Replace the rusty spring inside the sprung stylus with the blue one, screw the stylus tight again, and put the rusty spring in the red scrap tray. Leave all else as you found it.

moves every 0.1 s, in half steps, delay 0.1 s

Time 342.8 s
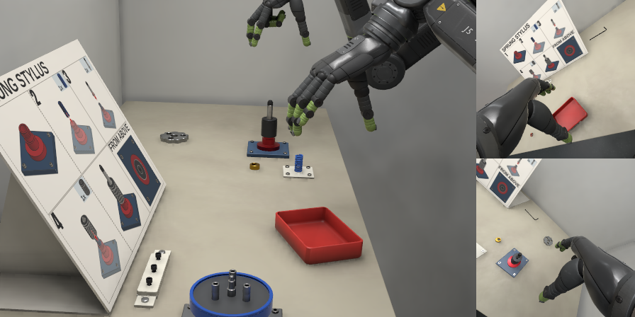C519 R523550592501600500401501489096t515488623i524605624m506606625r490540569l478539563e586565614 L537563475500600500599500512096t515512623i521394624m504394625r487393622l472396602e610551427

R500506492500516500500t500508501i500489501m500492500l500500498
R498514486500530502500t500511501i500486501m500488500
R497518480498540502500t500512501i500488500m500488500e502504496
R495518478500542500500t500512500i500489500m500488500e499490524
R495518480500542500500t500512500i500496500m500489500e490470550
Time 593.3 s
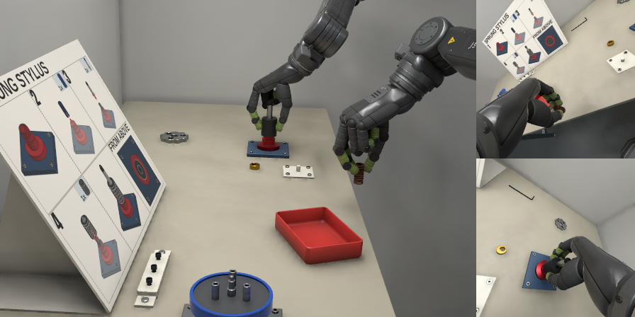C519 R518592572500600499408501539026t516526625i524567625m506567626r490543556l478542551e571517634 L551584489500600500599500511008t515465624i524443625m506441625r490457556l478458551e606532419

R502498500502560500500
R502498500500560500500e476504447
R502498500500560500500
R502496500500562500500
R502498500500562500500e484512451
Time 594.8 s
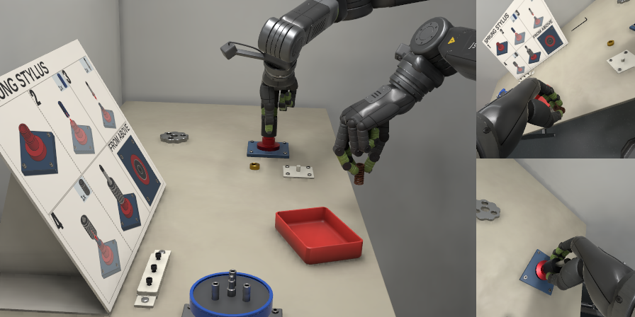C519 R518592572500600499505501600026t516525625i524566625m506567625r490543556l478542551e562526608 L551584489500600500599500511008t514465624i524444625m506441625r490457556l478458551e606532419

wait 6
Rt501508498i500497499m500496499
Rt500501500i500500501m500499500
Rt500499500i500501500m500501500 Lt501491497
R502496502t500499500i500502500m500502500
Rt500498500i500502500m500503500
Rt500498500i500503500m500503500
Rt500492500i500509500m500508500r500500503l501498502
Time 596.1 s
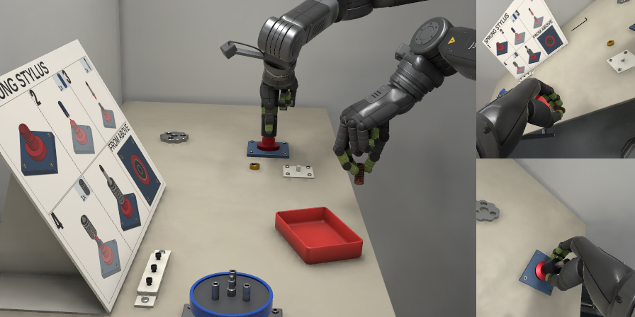C519 R518591573500600499506501600031t515523625i524568625m506568626r490543556l478542551e562526608 L552584489500600500599500511008t514465624i524444625m506441625r490457556l478458551e606532419

Rm500509500r500499504l500499503
Ri500507500r500498507l501498506
Rt500498499l500500504
Rr500501504l500500502
Rr500500502l500500502
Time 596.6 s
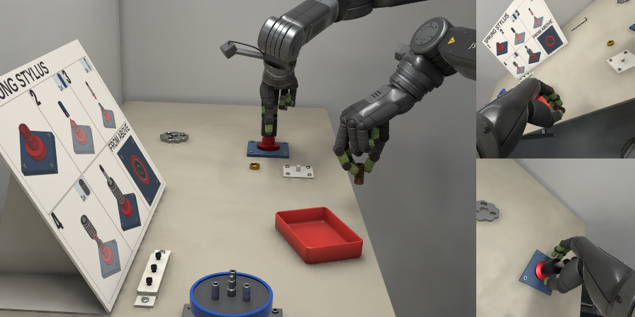C519 R518591573500600499506501600048t515515625i524578625m506579626r490541562l478540556e562526608 L551584489500600500599500511008t514465624i524444625m506441625r490457556l478458551e606532419

Rr500500502
hold
Rl501500501
Rr500499501
Rl501500501
Rl500499501
hold
hold
R502500500
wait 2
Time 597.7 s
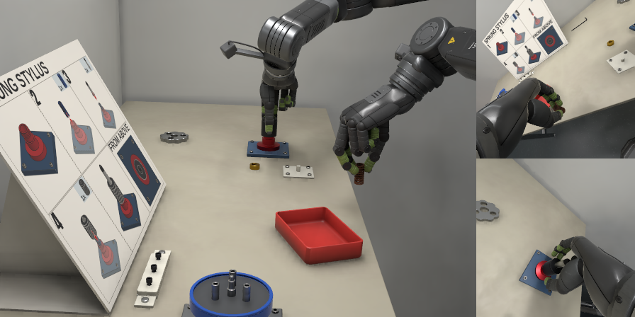C519 R518591573500600499506501600049t515515624i524578625m506579626r490540566l478539560e562526608 L551584489500600500599500511008t514465624i524444625m506441625r490457556l478458551e606532419

hold
R502498500500494500500
R502498500500486500500
R502498500500476500500
R502498502500470500500e501486518
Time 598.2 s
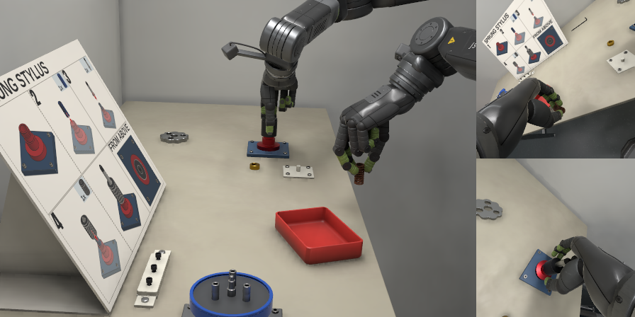C519 R518592572500600499500501600049t515515624i524578625m506579626r490540566l478539560e562526608 L551584489500600500599500511008t514465624i524444625m506441625r490457556l478458551e606532419

R502498502500466500500
R502498502500466500500
R504498500500460500500
R502498500500452502500
R502498502500438502500
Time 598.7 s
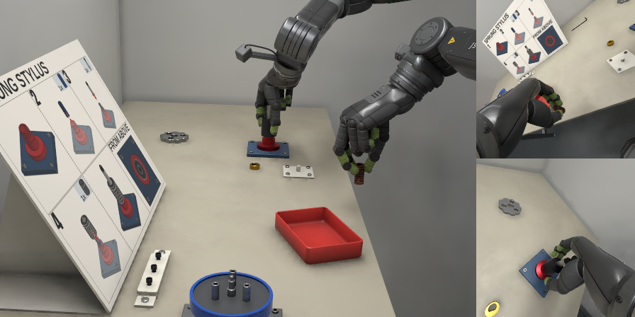C519 R518592572500600500471501596049t515515624i524578625m506579626r490540566l478539560e563523613 L551584489500600500599500511008t514465624i524444625m506441625r490457556l478458551e606532419

R502498502500428500500e512476548 Lt502491498
R502498502500424500500
R502498500500424500500
R502498500500422500500
R502498500500422500500e526478559
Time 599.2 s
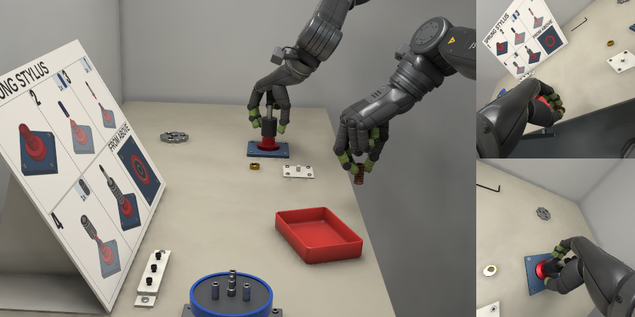C519 R518592572500600500423500564049t515515624i524578625m506579626r490540566l478539560e566519624 L551584489500600500599500511008t516465624i524444625m506441625r490457556l478458551e606532419

R502496502498422502500
R504498502498422500500
R502496502498422500500e532480553
R502498502500422500500
R500496500500422502500
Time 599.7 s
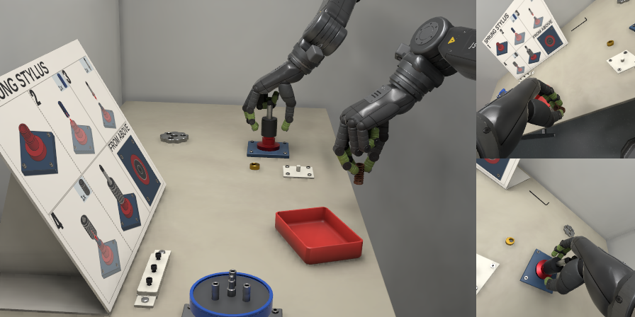C519 R518592572501600500401501511049t515515624i524578625m506579626r490540566l478539560e573514638 L552584489500600500599500511008t516465624i524444625m506441625r490457556l478458551e606532419

R502498500498422502500 Lt499491497
R502498500498422500500e515470521
R502498502498424500500
R502496500500434500500
R502496500500444500500
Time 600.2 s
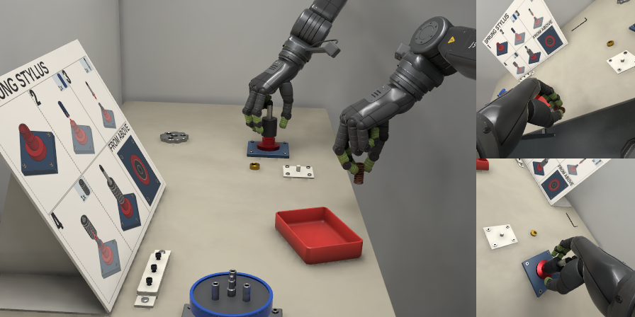C519 R519592572501600500416500445049t515515624i524578625m506579626r490540566l478539560e577508644 L551584489500600500599500511008t515465624i524444625m506441625r490457556l478458551e606532419

R500496500500450500500
R498496500500452502500e500506500
R500498500500452502500e508542510
R504498500500450500500e510564512
R502496500500442500500e510568506
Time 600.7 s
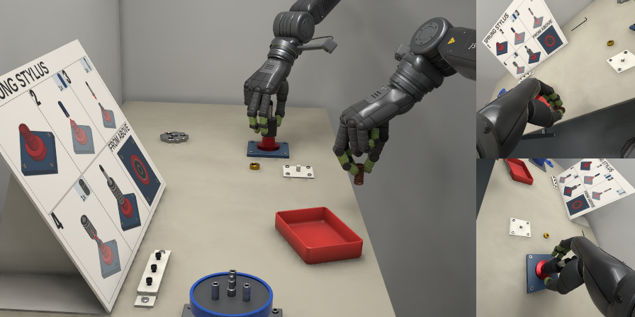C519 R518592572500600500444500417049t515515624i524578625m506579626r490540566l478539560e577506644 L551584489500600500599500511008t515465624i524444625m506441625r490457556l478458551e606532419

R502498500500432500500
R502498498498424500500
R502498498498420500500
R502498498498420502500
R502498498500422502500e464516443
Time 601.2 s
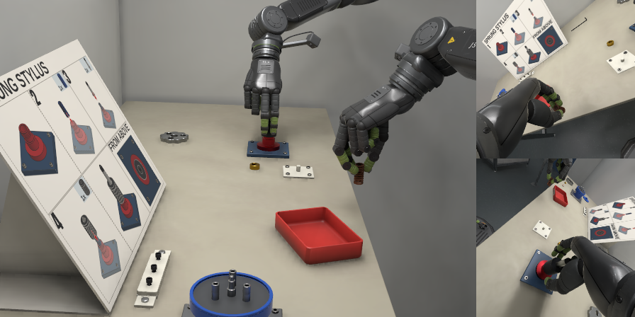C519 R519592572500600500498500400049t515515624i524578625m506579626r490540566l478539560e576520641 L551584489500600500599500511008t515465624i524444625m506441625r490457556l478458551e606532419

R502498498500422502500
R502496498502420500500
R502498500502420500500
R502498500502422500500
R502500500502422500500e467498411
